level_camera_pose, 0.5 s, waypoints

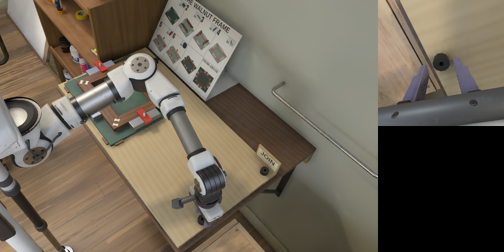R 88 976 428, 0 100 0, -49 0 87, 43. Base. Camera 1028, 4 78 62, 100 -5 0
R522744357500600500451500587043 B500500500

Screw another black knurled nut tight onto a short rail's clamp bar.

R522749357500600500454500589043
